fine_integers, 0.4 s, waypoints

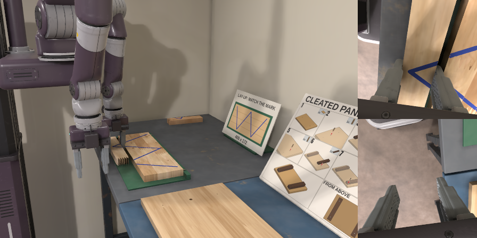R 99 -350 100, 0 1 -100, 100 0 0, 57. L 225 -21 26, 0 0 -100, 100 0 0, 42. Base. Camera 13 -1182 477, 36 89 -28, 93 -37 0
9943,-34972,10022,-22153,-22236,-77,5724,22458,-2056,2613,-22218,-22193,-24,4240,0,0,0

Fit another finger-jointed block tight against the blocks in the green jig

9888,-34942,10032,-22147,-22231,-65,5724,22442,-1990,2844,-22265,-22164,-38,5740,-9,0,-2
